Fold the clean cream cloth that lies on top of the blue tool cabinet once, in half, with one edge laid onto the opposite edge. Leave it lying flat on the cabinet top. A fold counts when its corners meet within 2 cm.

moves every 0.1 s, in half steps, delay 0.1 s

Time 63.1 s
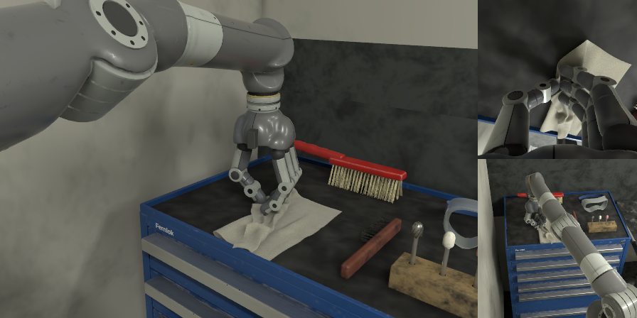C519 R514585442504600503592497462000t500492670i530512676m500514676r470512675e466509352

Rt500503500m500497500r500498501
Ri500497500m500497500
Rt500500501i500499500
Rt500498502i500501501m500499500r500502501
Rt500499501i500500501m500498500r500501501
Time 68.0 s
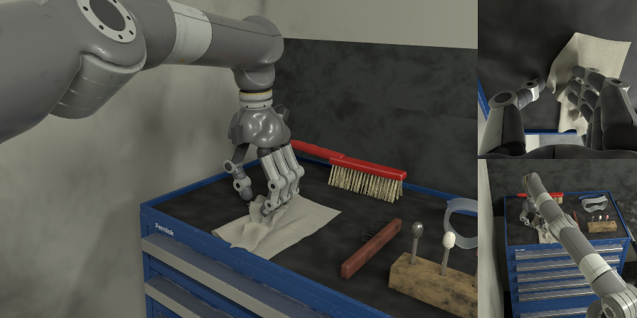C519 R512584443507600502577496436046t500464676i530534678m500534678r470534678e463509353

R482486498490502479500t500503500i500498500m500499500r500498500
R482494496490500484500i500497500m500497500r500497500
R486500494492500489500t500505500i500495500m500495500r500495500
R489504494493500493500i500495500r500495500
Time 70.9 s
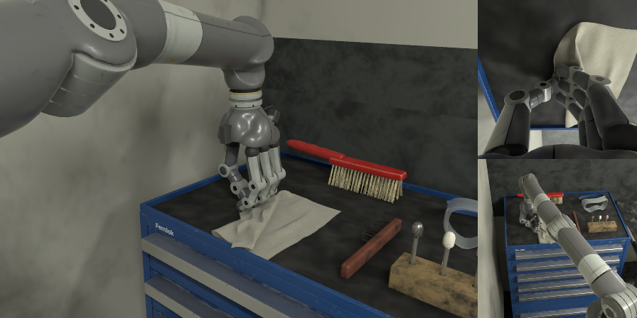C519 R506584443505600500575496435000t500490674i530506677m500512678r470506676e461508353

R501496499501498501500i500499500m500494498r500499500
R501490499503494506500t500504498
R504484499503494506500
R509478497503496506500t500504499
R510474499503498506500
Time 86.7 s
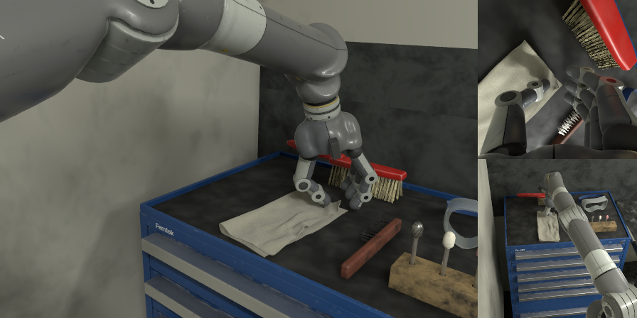C519 R549582441526594522596473501028t500474675i530525678m500525678r470525678e472500348

R520502497
R517502497
R513504499
R511504500
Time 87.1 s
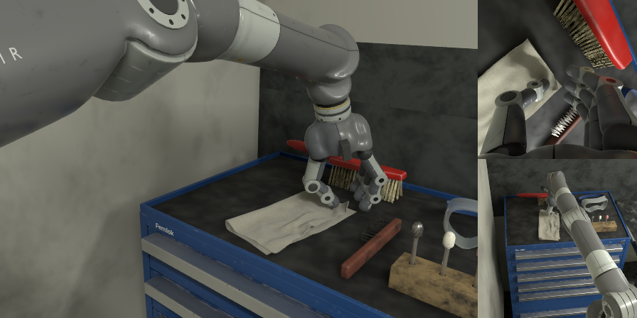C519 R553582440526594522596473501028t500473676i530525678m500525678r470525678e476504347

R508506500
hold
R503508500
hold
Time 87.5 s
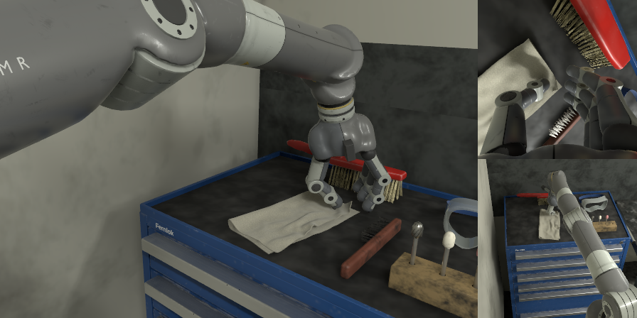C519 R554582440526594522596473501028t500473676i530525678m500525678r470525678e478506346

hold
R501496499
R501486499
R506478497
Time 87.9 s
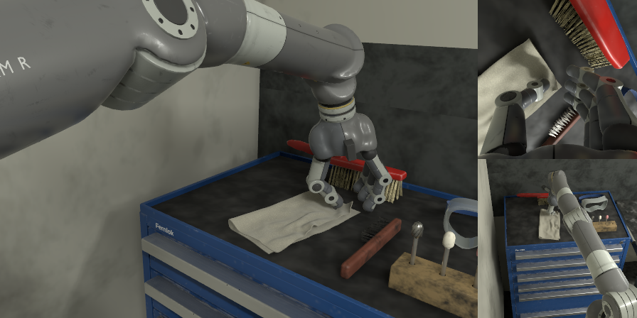C519 R555582440526594522596473501028t500473676i530525678m500525678r470525678e478505346

R510476493
R520484489
R527492487
R524504490
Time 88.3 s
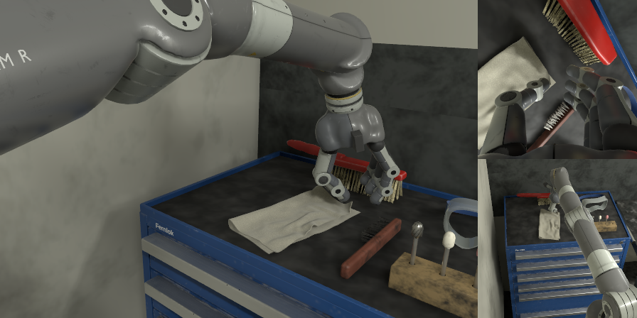C519 R558578439526594522596473501028t500473676i530525678m500525678r470525678e479504345

R516510496
R509514497503500500500
R508514500
R506512500
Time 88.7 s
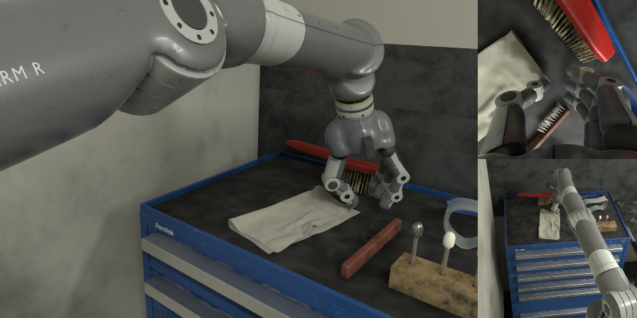C519 R561580438526594523596473501028t500473676i530525678m500525678r470525678e482506344

R504512499
R501508501503500500500
R500508500
hold
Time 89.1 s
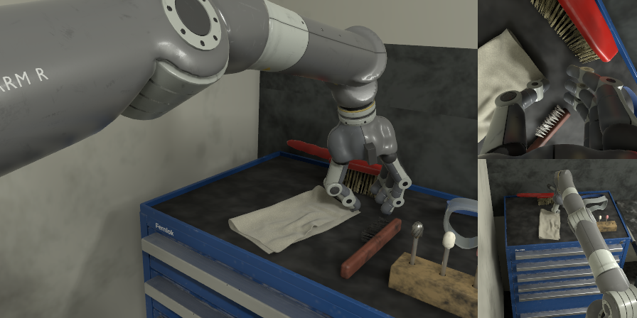C519 R562582438526593524596473501028t500473676i530525678m500525678r470525678e483507344

hold
hold
R503496500
R503486500
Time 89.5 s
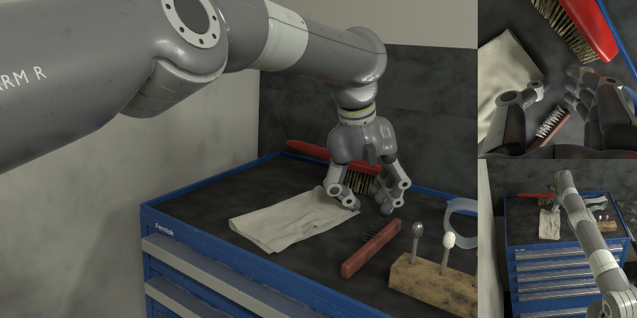C519 R562582438526594524596473501027t500474676i530525678m500525678r470525678e483507344

R500474500
R494466500
R482462501497500500500
R470466501494500500500
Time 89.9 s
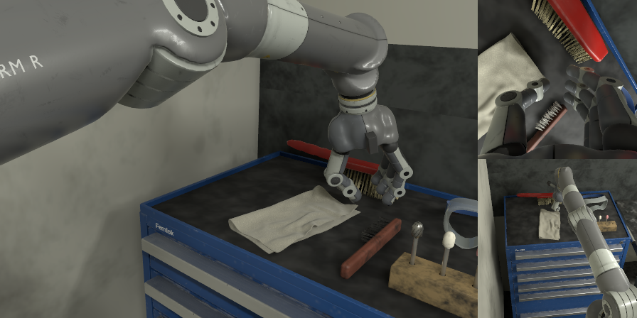C519 R561576438526593524596473501028t500473676i530525678m500525678r470525678e482505344

R459472504
R455482503
R470490501
hold
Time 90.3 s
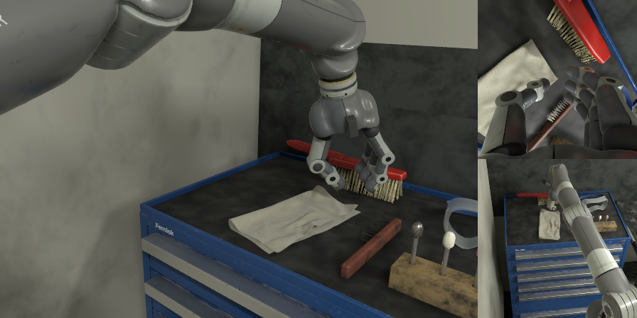C519 R552571438526594522596473501028t500473676i530525678m500525678r470525678e474495345

hold
R500500500
hold
hold
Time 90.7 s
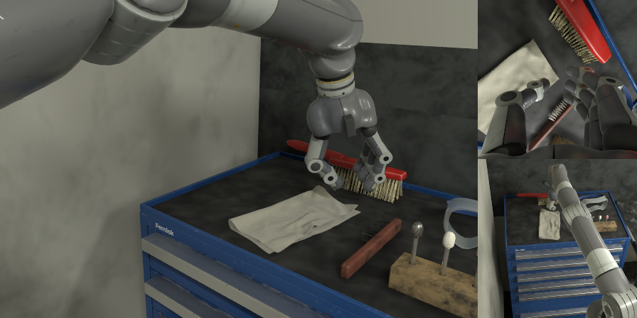C519 R553571438526594522596473501028t500473676i530525678m500525678r470525678e474496345

hold
hold
hold
R480500520500502497500
R462502538501502493500
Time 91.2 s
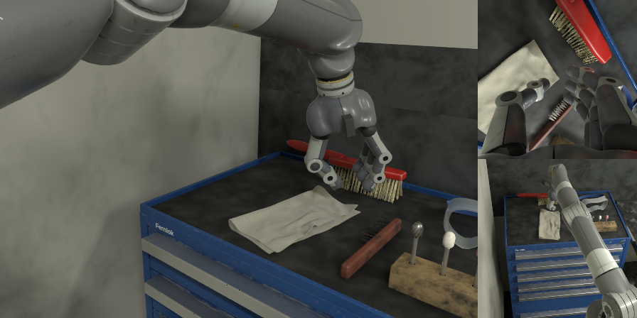C519 R552571439527594522596473501028t500473676i530525678m500525678r470525678e474496346

R450508549
R453512546
R470518532
R484522518
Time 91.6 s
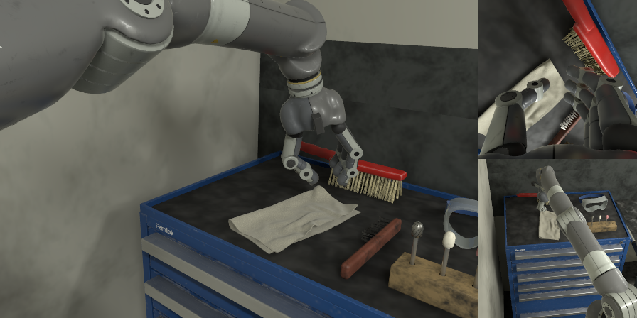C519 R542573449529593522595470500028t500473676i530525678m500525678r470525678e471502349

R493526507
R497530500
R500528500
R500524500
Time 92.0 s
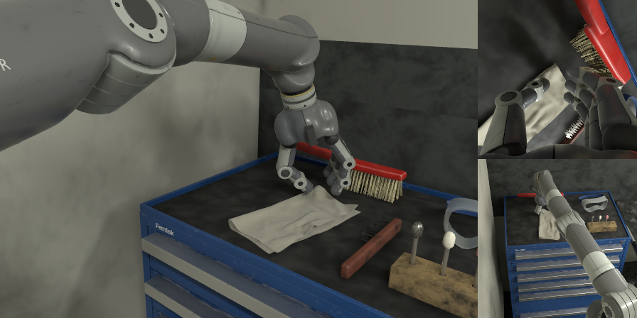C519 R541579450529593522595470500028t500473676i530525678m500525678r470525678e471507350

R500516500
R500510500
R500506500
R500504500
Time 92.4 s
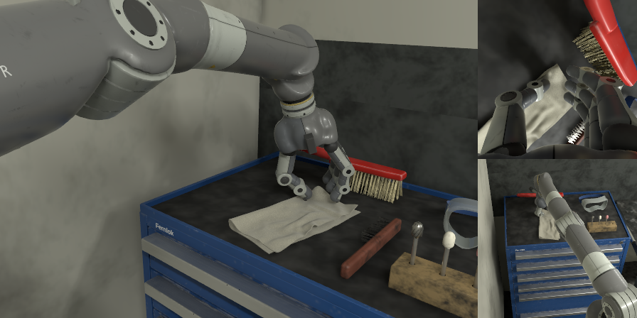C519 R541582450529593522595470500027t500474676i530525678m500525678r470525678e471508350

R500492500
R500478500
R499464499
R492458494499504501500
